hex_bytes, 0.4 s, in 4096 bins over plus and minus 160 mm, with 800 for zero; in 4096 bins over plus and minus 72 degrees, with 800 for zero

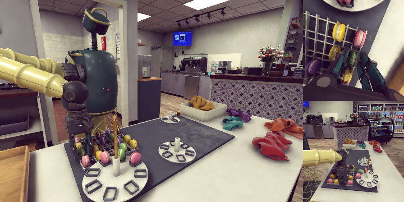R -266 334 505, 0 100 0, -80 0 -61, 33. Camera 1180, 1 24 97, 100 -2 0

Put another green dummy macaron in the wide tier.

8087FC800800800800FFA
